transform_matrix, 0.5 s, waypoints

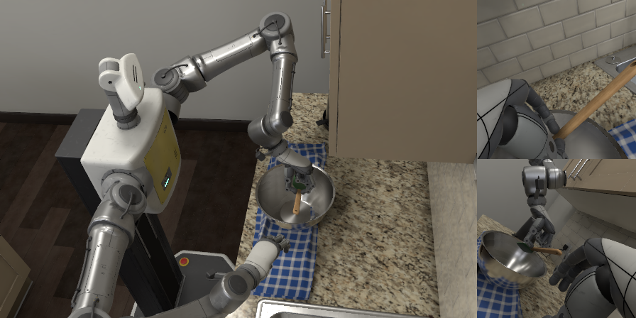R 476 -232 219, 20 43 -88, 37 80 47, 42, tips 14 22 134, 25 79 136, 6 80 135, -12 80 131. L 521 23 178, 0 -33 -94, -100 1 0, 0, tips 18 -40 122, 19 -64 123, 7 -48 68, -11 -46 60. Camera 660 -923 1409, -21 64 -74, 98 18 -13
right matrix: -0.910 0.365 0.195 0.476 0.414 0.801 0.432 -0.232 0.001 0.474 -0.881 0.219; gripper: 0.042; thumb: 0.014 0.022 0.134; index: 0.025 0.079 0.136; middle: 0.006 0.080 0.135; ring: -0.012 0.080 0.131
left matrix: -0.011 -1.000 -0.003 0.521 -0.944 0.012 -0.331 0.023 0.331 -0.001 -0.944 0.178; gripper: 0.000; thumb: 0.018 -0.040 0.122; index: 0.019 -0.064 0.123; middle: 0.007 -0.048 0.068; ring: -0.011 -0.046 0.060

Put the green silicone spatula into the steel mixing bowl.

right matrix: -0.910 0.365 0.196 0.476 0.414 0.801 0.431 -0.232 0.001 0.474 -0.881 0.219; thumb: 0.013 0.022 0.134; index: 0.025 0.078 0.135; middle: 0.007 0.080 0.135
left matrix: -0.009 -1.000 -0.009 0.499 -0.940 0.012 -0.340 0.019 0.340 0.005 -0.940 0.117; gripper: 0.001; thumb: 0.018 -0.052 0.117; index: 0.021 -0.052 0.117; ring: -0.012 -0.046 0.060
